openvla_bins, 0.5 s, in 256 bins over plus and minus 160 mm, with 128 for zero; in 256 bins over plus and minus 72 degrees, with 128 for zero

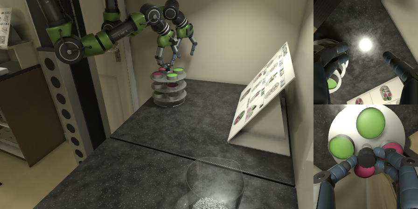R 52 -190 976, 8 88 48, -85 31 -43, 25, tips 0 -21 144, 12 21 146, -12 21 146. L 153 -272 1119, 8 87 48, 94 -22 25, 60, tips 0 39 145, 12 -38 146, -12 -38 147. Base. Camera 1353, -7 -88 -48

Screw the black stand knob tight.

128 128 128 128 128 128 64 128 116 131 128 138 130 128 138 130 128 128 128 128 128 128 123 128 128 128 128 128 128 128 128 128 128 128 128
